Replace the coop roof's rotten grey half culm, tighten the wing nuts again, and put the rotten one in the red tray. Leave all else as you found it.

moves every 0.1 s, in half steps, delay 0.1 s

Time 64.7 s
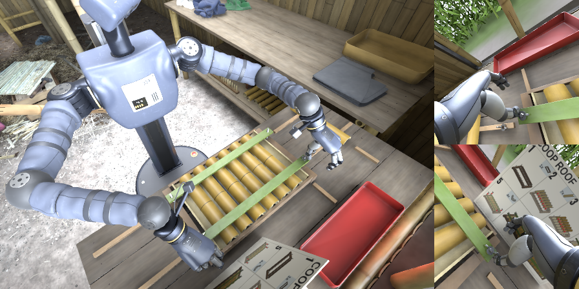C552 R482672287500600501584500446064t516505624i524584625m506584625r490540566l479539559e383618313 L576671364500600500423500564052t519483624i524416626m506416626r490460566l479461560e540648455

R536498514498512498500t499505500 L454502506500512500500t495506500
R525498527498512498500t501506500e522490505 L458500485500514500500t498507500
R508498537500512500500t503506500e513482503 L466500467500514502500t501507500
R493500541500512500500t505505500e494486499 L482500457500512502500
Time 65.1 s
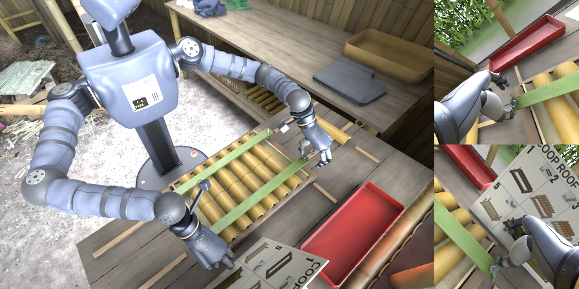C552 R488672289500600500580500440062t510507624i524584625m506584625r490540566l479539559e388617314 L569671364500600500429500570055t510487624i524416626m506416626r490460566l479461560e539649457

R475502536500512500500 L500500455500512500500t504504501
R462500521500514500500t506498500 L518496463498512498500t506501501
R452502505500514500500t504495500 L529498475500512500500t506497501
R455500483500512500500t502493500 L537496490500510500500t505494500
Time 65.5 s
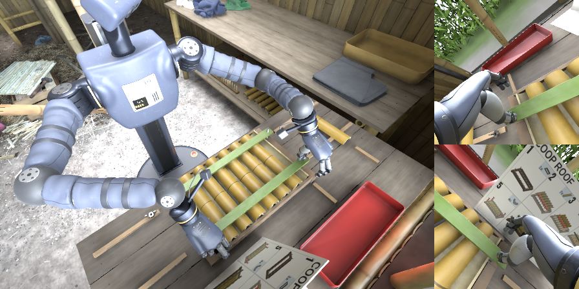C552 R484671296500600499574500433053t516516624i524584625m506584625r490540566l479539559e385615313 L568671356500600500436500577066t512497624i524416626m506416626r490460566l479461560e539649449

R465500465500512500500t499493500 L536498506500510498500t501491500
R484500456502512502500t497494500 L530500526500512498500t498490500
R502500456500512502500t495497500 L519500541500512500500t496492500
R521498465500512500500t494500501 L500500545500512500500t493495500
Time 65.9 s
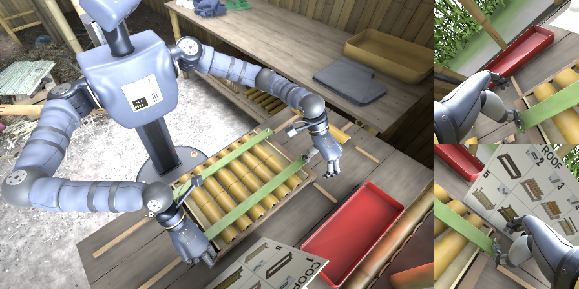C552 R477671289500600500566500425063t519506624i524584625m506584625r490540566l479539559e380615312 L575671357500600500443500582058t522489624i524416626m506416626r490460566l479461560e540648451

R533498474500510500500t495503501e539496508 L483502541500512500500t492500500
R537498492498510500500t497505501 L467504526500514500500t493504500
R537498510498512498500t499507500 L457502510500512500500t496506500
R529500526500514498500t501507500 L460500495500510500500t499507500
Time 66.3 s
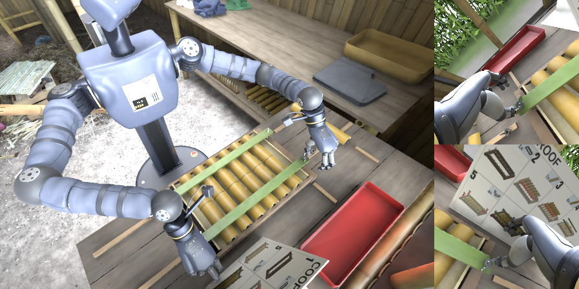C552 R482671284499600500561500421065t512504625i524584625m506584625r490540566l479539559e387615314 L572671363500600500450500587052t513483624i524416626m506416626r490460566l479461560e540648458

R515500538500512500500t503507500 L470500486500510502500t502507500
R497500542500512500500t505504500 L480500482500508502500t504506500
R480500539500512500500t506501500 L488498484500504500500t505504500
R463500527500512500500t506497500 L494498491t506502500
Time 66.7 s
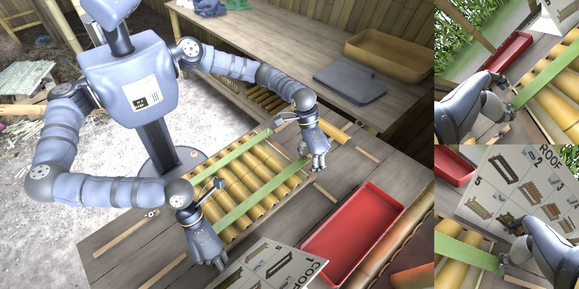C552 R485671290500600500553500415054t511515624i524584625m506584625r490540566l479539559e391614315 L565671361500600500456500590060t510491624i524416626m506416626r490460566l479461560e539649457

R455500510500512500500t504494500e468490493
R459500493500512500500t501493500e470488494 L498498500500500500500t505498501
R467500483500510500500t498493500 L498498498t504497501
R478500483500506502500t496494500 Lt504496501
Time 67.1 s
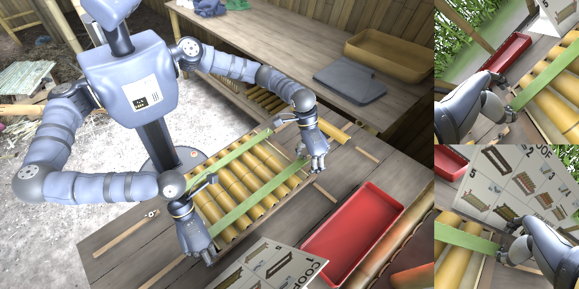C552 R478671293500600500546499411056t520513624i524584625m506584625r490540566l479539559e385613313 L565671360500600500457500590063t514495624i524416626m506416626r490460566l479461560e539649456

R486500483500504502500t494496500 Lt503495500
Rt494499500 Lt502495500
Rt494501500 Lt502495500
Rt495503500 L500500500t501496500
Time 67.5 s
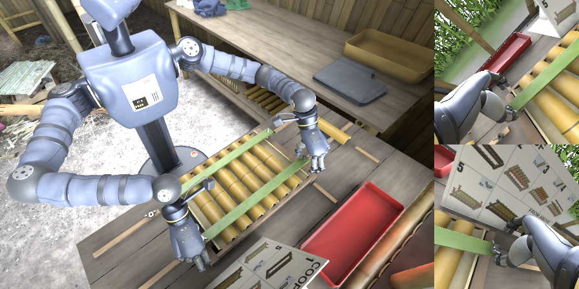C552 R475671290500600500542500409063t517506624i524584625m506584625r490540566l479539559e383613313 L565671360500600500457500590061t516492624i524416626m506416626r490460566l479461560e539649456

Lt501495500
Rt497504500 Lt500496500
Rt498505500 Lt500496500
hold
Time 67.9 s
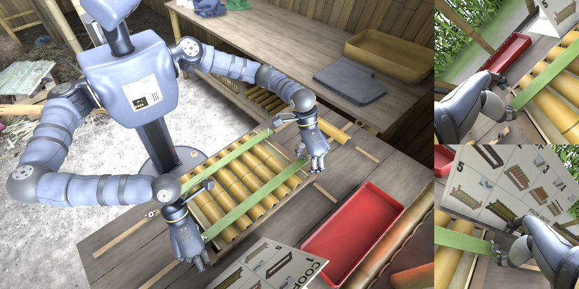C552 R475671290500600500542500409063t514506624i524584625m506584625r490540566l479539559e383613313 L564671360500600500457500590059t517491625i524416626m506416626r490460566l479461560e539649456

Rt499505500 Lt500496500
Rt500505500 Lt499496500
hold
Rt500505500
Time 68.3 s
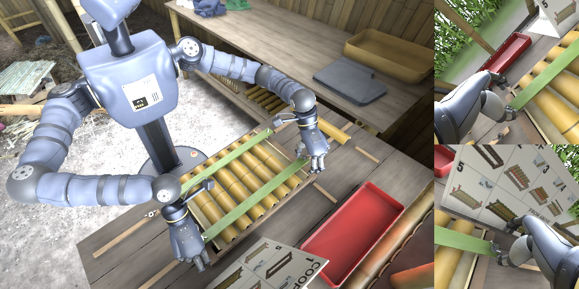C552 R475671290500600500542500409061t513508624i524584625m506584625r490540566l479539559e383613313 L564671360500600500457500590059t516491625i524416626m506416626r490460566l479461560e539649456

Rt501505500
hold
Lt499496500
Rt502504500
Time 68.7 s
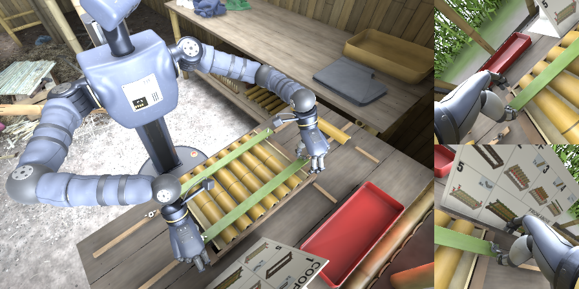C552 R475671290500600500542500409059t513510624i524584625m506584625r490540566l479539559e383613313 L564671360500600500457500590059t515490625i524416626m506416626r490460566l479461560e539649456

R501502504500502500500t502501500i500493500m500493500 L500502502500502500500t500499500i500506500m500507500
R504504518500508500500i500488500m500488500 L502502510500510500500t500500499i500512500m500512500
R505506532500514500500t501500500i500488500m500488500 L504504518500516500500t500501500i500512500m500512500
R504504536500516500500t500503500i500499500m500499500 L505504523500520500500t500496500i500501500m500501500
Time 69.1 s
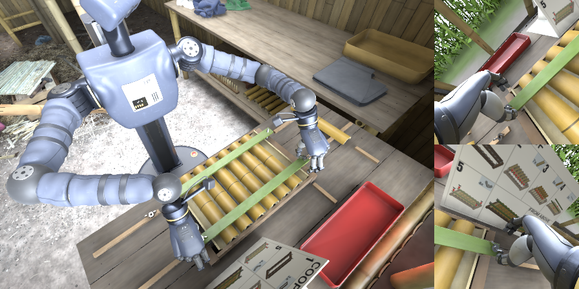C552 R475671292500600500540500408052t515511624i524577626m506578625r490540566l479539559e384613313 L565671361500600500460500592051t515489624i524422626m506423626r490460566l479461560e539649457

R503504532500514500500t501516499i499496499m500497499r500500499l500500499 L503502524500522500500t501483499i499504499m500504498r500500498l500500499
R502502516t500506500i500495500m500495500r499500500l501500500 L503502522500522500500t500494500i500504500m500504500r499500500l499500500
Rt500509500i500495500m500496500r500500501 L502504516500516500500t500491500i500505500l500500501
R500500500t499503500m500497500r500500501l500500501 L500502510500508500500t500497500r500500501l500500501
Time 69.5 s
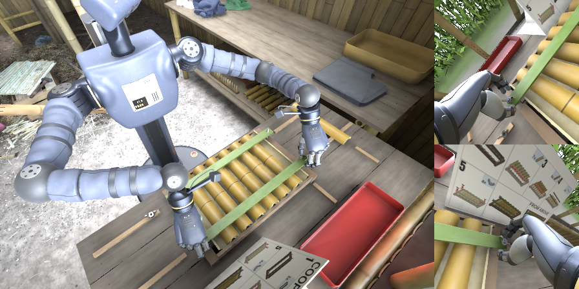C552 R476672298500600500531500405035t516521624i524570625m506571625r490540565l479539559e387613314 L565672366500600500475500597034t515479624i523430625m506430625r490460565l479461559e540648462

Rt500504500m500499500 Lt500496500
Rt500504499i500497499m500498499r500500499 Lt500496499i500503499m500503499l500500499
Rt501517496i499491498m500492498r500500497l500500498 Lt501484496i499509498m500508497r500500497l501500498
Rt500501500i499500500m501500500r500500499l501500500 Lt500499500i500501500m500501500r500500499l501500500
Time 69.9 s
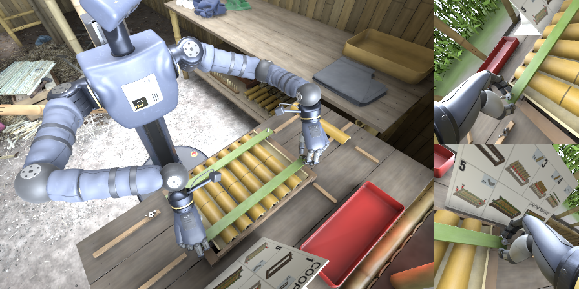C552 R476672298500600500531500405028t515524624i524567625m506568625r490540566l479539560e387613314 L566672367500600500478500598028t515475624i524432625m506432625r490460566l478461560e540647463

Rt501508498i499497499m500496499r500500499l500500499 Li500497501m500497501
R500498500t499493502i501505501m500504501r500500502l500500501 Lt499507502r500500501l500500501
Rm500503501 Lr500500501
Rr500500501
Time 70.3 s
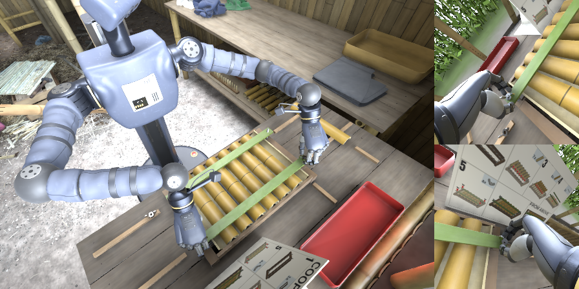C552 R476672298500600500531500405018t516532623i523564624m506564624r490540565l478539559e387613314 L565672367500600500478500598025t515473624i523433625m506433625r490460566l479461560e539647463

hold
hold
Rt501506500i500496500m500496500 Lt500495500i500505500m500505500
hold
Rt500506500i500496500m500495500 Lt500495500i500505500m500505500
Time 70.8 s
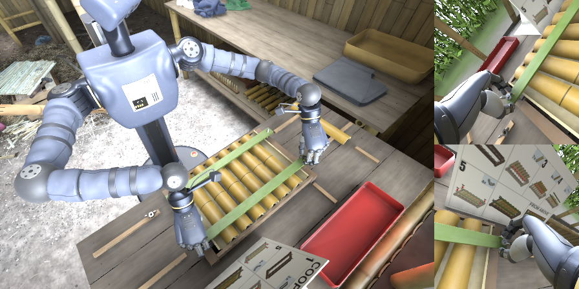C552 R476672298500600500531500405022t515528624i524566625m506566625r490540566l478539560e387613314 L565672367500600500478500598022t515472624i523435626m506435625r490460566l479461560e539647463

Rt500504500i500496500m500496500 Lt500496500i500505500m500505500
Rt500504500i500496500m500496500 Lt500497500i500505500m500505500
Rt500502500i500496500m500495500 Lt500496500i500502500m500505500
Rt500499500i500495500m500495500 L500500500t500496500i500500499m500500499
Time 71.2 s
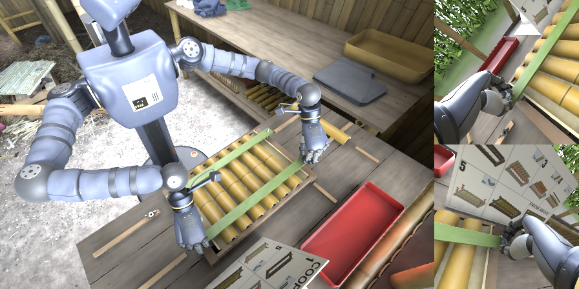C552 R476672298500600500531500405013t515533625i524561625m506560625r490540566l478539560e387613314 L565672367500600500478500598012t515467624i524440626m506440626r490460566l479461560e540647463

Ri499500500m500495500 Lt500499500i500503499m500502499
Rt500506498i499499499m500499499 Lt500495498i499506498m500504498r500500499l500500499
Rt501511497i499497499m500499498r500501498l501500498 Lt501491497i499508498m500506498r500500497l500500497
Rt501512497i499495499m499497498r500500497 Lt500493498i499506499m500504499l501500497
Rt501508498r500500497l501500497 Li499505499r500500497
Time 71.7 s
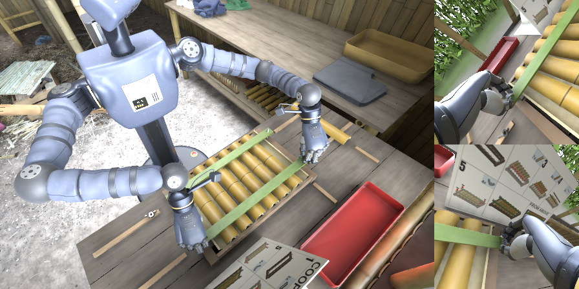C552 R476672298500600500531500405011t515533624i524560625m507559625r490540566l479539559e387613314 L566672367500600500478500598010t515466624i524441625m506441625r490460565l479461558e540648463

Rr500500497 Lr500500497l501499498
R500500500t501508498i499495498r500500497l500500497 Lm500504498l500500498
Rr500500497 Lr500500497l500500498
Rr500500497l500500498 Ll500500498
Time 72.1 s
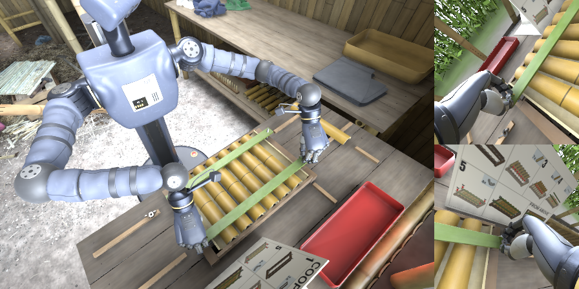C552 R476672298500600500531500405010t515534624i524560625m506558625r490540561l479539555e387613314 L566672367500600500478500598010t515466624i524441626m506442625r490460561l479460555e540648463

Rt501509497r500501497l500501498 Lr500499497l500499498
R500500500500490500500l500501498 L500500502500490500500
R500500500500464500500t501510497r500501498l500501498 L500500500500468500500
R498498500500442500500l500501498 L498500500500450500500t500492497r500499499l500499499
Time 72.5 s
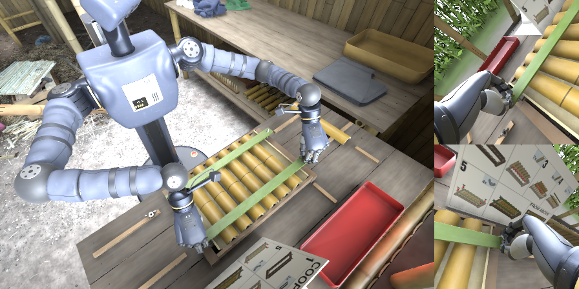C552 R476672298500600500534500406010t514534624i523560625m506558625r490541558l479540553e387613314 L566672367500600500475500597010t515466624i524441626m506441625r490459558l479460553e539648463

R498500500500434500500i499495498r499501499e453502492 L498500500500442500500t501493498
R500500500500434500500t500510497i499494498m500496498l500501499 L500500500500442500500e502500489
R500498500502434498500t499510497i499493498r500501499 L500500500500442500500t502493498r499499499l500499499
R500498500502434498500r500501499 L500500500500442500500
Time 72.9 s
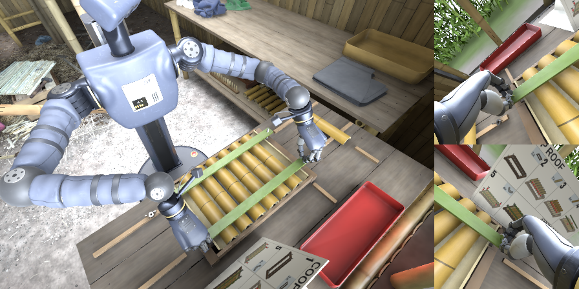C552 R476672298499600499572500430009t516535624i523560625m505557625r490542557l478541551e378614312 L565672367500600500440500580010t514466624i524442626m506441625r490459557l478459552e539648462

R498500500500434500500r500501499 L500498500500440500500
R500498500500438500500 L500500500500440500500
R500496500500454500500e496508499 L500500500500442500500e496510472
R500494500500470498500 L498498500502446500500
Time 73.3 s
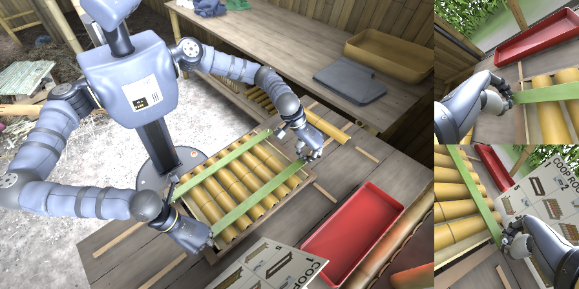C552 R476672297500600500597500475009t515535624i524559625m505558625r490543556l478542551e373617311 L565672366500600499409500542010t514466624i524442626m506441625r490458556l478458551e539651453

R498488500500480500500 L498496500502458500500
R498484500500488500500 L500494500502472500500
R500478500 L500488500500482502500
R500482500t499510497 L498482500500490500500
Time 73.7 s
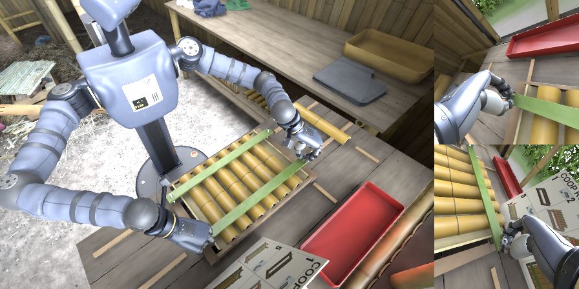C552 R476670297500600500599500488009t515535624i524559625m505558625r490543556l478542551e373618311 L565671367500600500401500516010t515466624i524442626m506442625r490458556l478458551e538651447

R500490500 L498480500500496500500
L500482500
hold
hold
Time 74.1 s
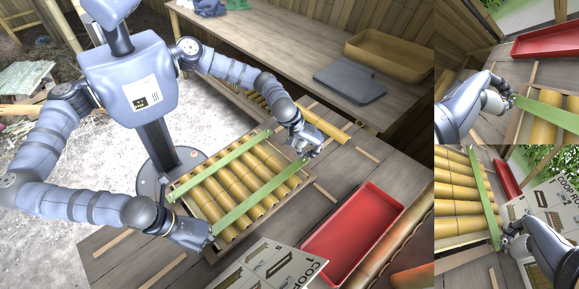C552 R475667297500600500599500488009t514535624i524559625m505558625r490543556l478542551e373617311 L565668367500600500401500511010t515466624i524442626m506442625r490458556l478458551e538650445

hold
R482490492500512500500 L513492513500508500500
R463486482500526500500 L532486532500518500500
R438502469500542500500 L555490553500530500500t502492498r500499500
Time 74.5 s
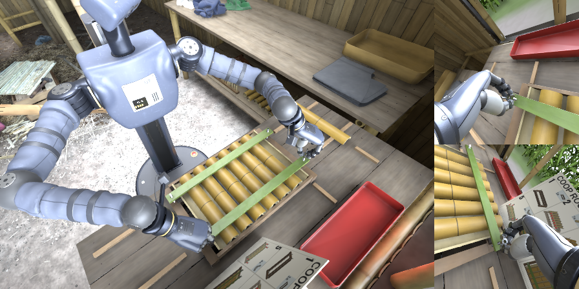C552 R474667297500600500599500485009t514535624i524559625m505558625r490543556l478542551e371616311 L566667367500600500401500514010t515466624i524442626m506442625r490458556l478458551e538649446

R424532462500552500500e437490504 L573502570500540500500
R430562464500558500500e448508504 L583522578500544500500
R449580475500556500500e476522501 L583538578500546500500t501491497i499505498
R472578486500546502500 L573558568498546500500t501489497i499506498r500500499
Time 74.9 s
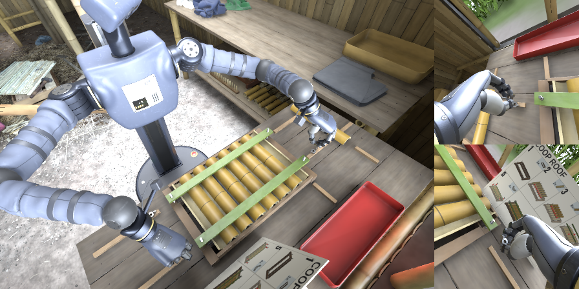C552 R460673289500600500587499451009t514535624i524559625m505558625r490543556l478542551e359615312 L580668381500600501408499540010t516466624i524442626m506442625r490457556l478458551e540645465

R488562492500532502500 L557574553498544500500m500504499
R498542498500516500500 L536570533498534498500
R498530500500506500500 L518558516500522498500m500505498
R498516500 L506544507500512500500
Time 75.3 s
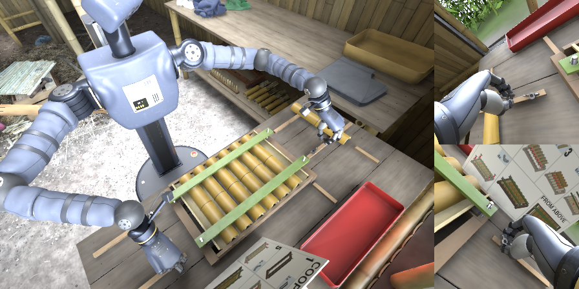C552 R456687288500600500572500431009t514535624i524559625m505558625r490543556l478542551e360621312 L593683393500600500426500567009t516466624i524441626m506441626r490457556l478458551e538644480

L500530502t501492497i499506498m500504498
L498516500t501493498i499505499m500503499
hold
Lt501492498
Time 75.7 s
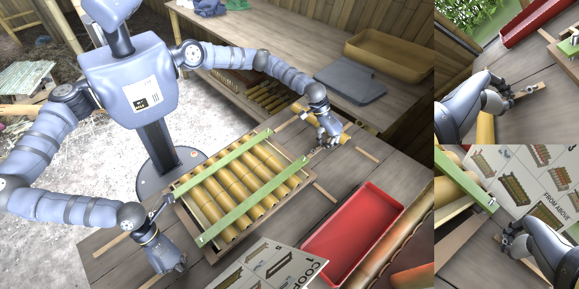C552 R456688288500600500572500430009t514535624i524559625m505558625r490543556l478542551e360622312 L594688393500600500428500570009t516466624i524442626m507442625r490457556l478458551e537645480

Lt501491497i499505498
Rt500507498i499495498m501497499 Lt501492498i499504498
Rt500503500i500498500m500499500 Lt500498500i500501500m500501500
Rt500499500i500501500m500501500 Lt500501500i500499500m500499500
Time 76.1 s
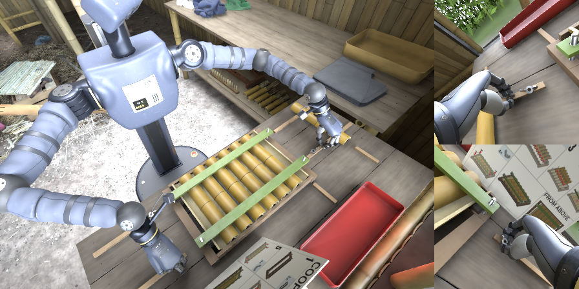C552 R456688288500600500572500430009t514535624i524559625m506558625r490543556l478542551e360622312 L594688393500600500428500570009t516466624i524442626m507442625r490457556l478458551e537645480

Rt500498500i500502500m499502500 Lt500502500i500498500m500498500
Rt500497500i500504500m500503500 Lt500503500i500497500m500496500
Rt500496500i500505500m500504500 Lt500504500i500495500m500495501
Rt500491500i500509500m500510500r500500503l500498504 L500502500t500510500i500489500m500486501r500500503l501502503
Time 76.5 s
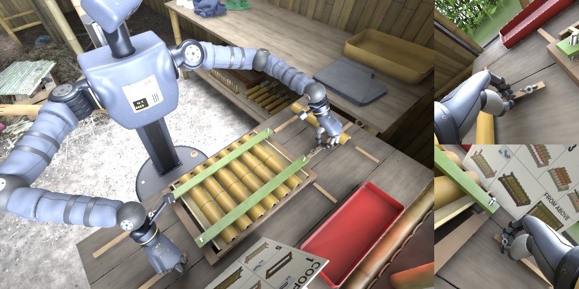C552 R456688288500600500572500430014t514532624i524562625m505560625r490543556l478542551e360622312 L594688393500600500428500570014t516469624i524439626m506441625r490457556l478458551e537645480

Rt501492500m500509500r500499504l500499503 Lt500507500m500485501r500501504l500501503
Rm501506500r500498507l501498505 Li499495500m500491500r500502507l500501504
Rr500499504l501500503 Lm500499500r500501504l500501502
Rr500501503l500500503 Lt499500500m500502500r500499503l500500502
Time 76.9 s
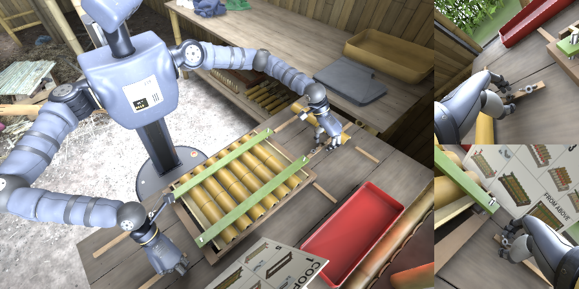C552 R456688288500600500572500430032t515523625i524570625m506570625r490541560l478540555e360622312 L594689393500600500428499570034t516477624i524429626m506427625r490459560l478459554e537645480

Rr500500502l500500502 Lm500502500r500500502l501502503
Rr500500502 Lr500500502
Rl500500501 Lm500501500l501501503
Rr500499501l501500501 Lr500501501
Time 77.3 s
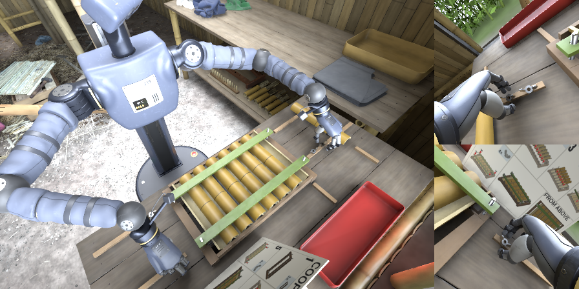C552 R456688288500600500572500430033t515523625i524570625m506571625r490541565l478540558e360622312 L594688393500600500428500570033t515477624i523429626m506429625r490459565l479461559e537645480

R500496500t500496500i500504500m500504500r500499501 L500496500t500504500i500496500m500497500r500501501
R500480500t500493500i500507500m500507500r500499501 L500482500t500507500i500493500m500493500r500501501
R502460502l500499501 L500464498
R515438511500502500500 L495444495498502500500
R534426523500504500500 L487430489497506503500
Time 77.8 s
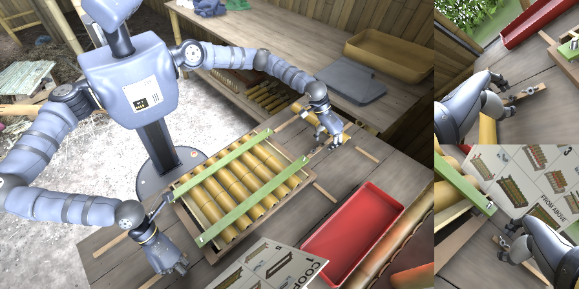C552 R456684288500600500572500430044t515517625i524577625m506577625r490540566l479539559e359620312 L594685393500600500428500570044t515483624i523423626m506423625r490460566l479461560e538644480

R561426544500504500500e557458499 L470420474495508505500
R585434557500506500500 L451420454495508507500
R599448566500506500500 L435434437495508507500
R604462571500506500500 L424454427495510505500
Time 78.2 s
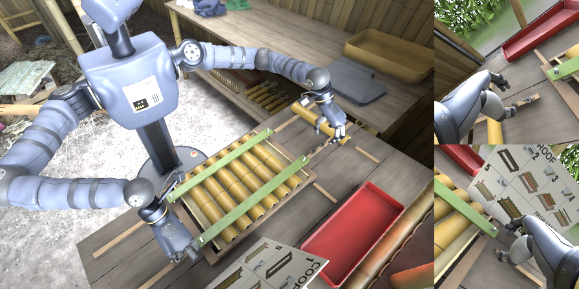C552 R468669296500600500569500428046t515516625i524577625m506577625r490540566l479539560e370612312 L587668387497600497432500573046t515484624i523422626m506422625r490460566l479461560e539642476

R607474574500506500500e616480523 L420478426495510505500
R607480574498506500500e618482533 L425494431495508507500
R607488576498506500500e618490543 L441510448495506505500
R607494576500506500500e619498553 L461520464497506503500
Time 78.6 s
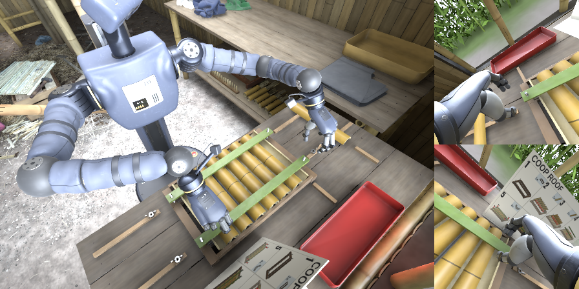C552 R494662314500600500566500425046t515516625i524577625m506577625r490540566l479539560e401608319 L569662370491599494437500578046t515484624i523422626m506422625r490460566l479461560e540646464

R605500573500506500500e612506561 L482516482
R597508568500506498500e600518563
R576514555e577536552
R551516536500502498500
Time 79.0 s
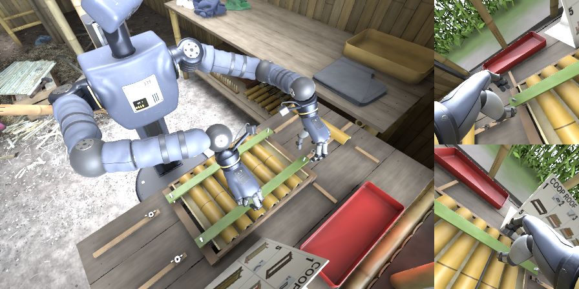C552 R514663327499600500562501422046t515516625i524577625m506577625r490540566l479539560e419610329 L566665367491599493439500579046t515484624i523422626m506422625r490460566l479461560e540647463

R524514515
hold
hold
hold
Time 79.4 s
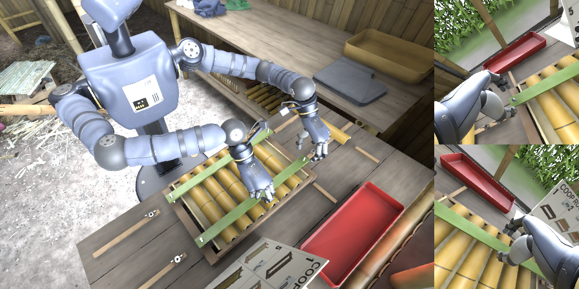C552 R521665332500600500562500421046t515516625i524577625m506577625r490540566l479539560e426614335 L566665367491599493439500579046t515484624i523422626m506422625r490460566l479461560e540647463

R500498500
hold
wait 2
R500516500t500504500i500499500m500499500e502516500 L498514500t500496500i500503500m500501500
R500532500t501508499i499497500m500497500r500500499l500501499e504534499 L500530500t501492499i500505499m500503499r500500499l500500499
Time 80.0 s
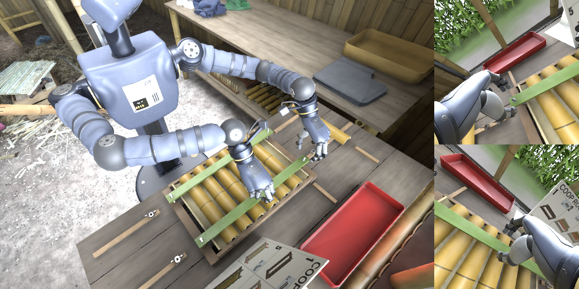C552 R521665332500600500562500421046t515516625i524577625m506577625r490540566l479539560e425614335 L566665367491599493439500579046t515484624i523422626m506422625r490460566l479461560e540647463

R500540498t500503500i500499500m500499500r500500501l500501500e504536499 L500540498t500497500i500502500m500501500r500499500l500499500
R502538498t500505499i500497499m500497499r500500499l500500499e502528500 L500540498t500501500m500502500l500499500
R500534498t500497500i500499500m500499500r500500501l500500501 L500534500i500499500r500500501l500500501
R498528500 L500526500
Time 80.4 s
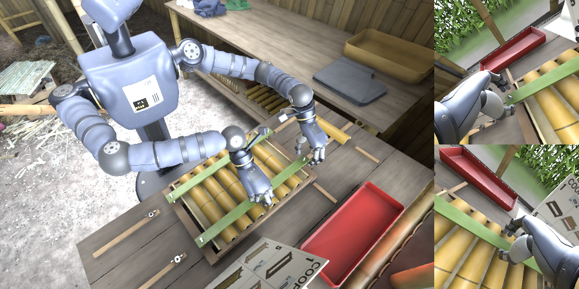C552 R521672332500600500562500421039t515521624i524575625m506575625r490540566l478539559e426620334 L566673367491599493439500579040t515480624i523425626m506424625r490459566l479460559e539650464

R498516500 L498514500
R500506500 L498506500
R500500500
hold
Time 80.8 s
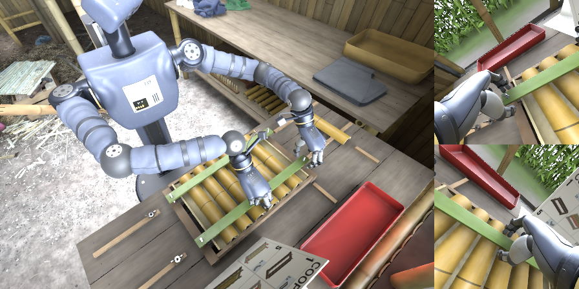C552 R521676332500600500562500421041t515519624i524575625m506575625r490540566l478539560e426623334 L565676367491599493439500579041t515481624i523425625m506425625r490460566l479461560e538651465

Rt500503500i500496500m500496500 L500498500t500496500i500504500m500504500
Rt500504500i500495500m500495500 Lt500495500i500505500m500505500
Rt500504500i500495500m500495500 Li500505500m500505500
Rt500503500i500495500m500495500 Lt500496500i500505500m500505500
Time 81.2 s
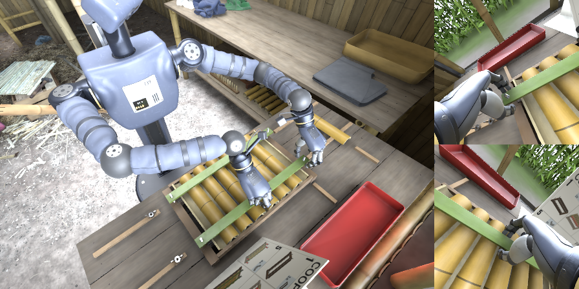C552 R521676332500600500562500421033t515522624i524570625m506570625r490540566l478539560e426623334 L566676367491599493439500579032t515477624i523430625m506430625r490460566l479461560e538651465

Rt500503500i500495500m500495500 Lt500496500i500505500m500505500
Rt499503500i500495500m500495500 Lt500496500i500505500m500505500
Rt499499500i500497500m500499500 Lt500496499i500502499m500502499l500500499
Rt500509498i499496498m500496498r500500499l501500499 Lt501485496i499507498m500506497r500500498l500500498
Rt502520494i499491497m499491496r500500497l501500497 Lt502475492i499512496m499511495r500500497l501500497
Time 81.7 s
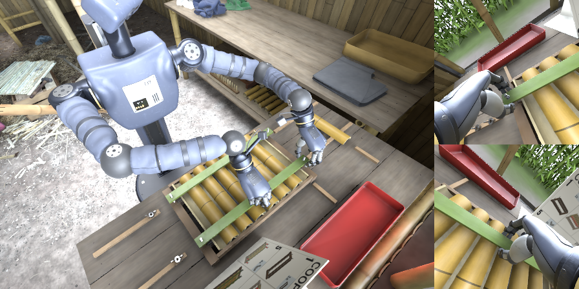C552 R521676332500600500562500421028t515523624i524566626m506566626r490540566l478539560e426623334 L566676367491599493439500579027t515475624i524433625m506433625r490460566l478461560e538651465

Rt502524493i499489497m499489496 Lt503473491i498514496m499513495r500500497
Rt502518495i499491498m500492497r500500497l501500497 Lt503473491i498514496m499514495r500500497l501499497
Rm500491497r500500497 Lr500500497
Rt502518495i499490497r500500497l500500498 Lr500500497l500500498
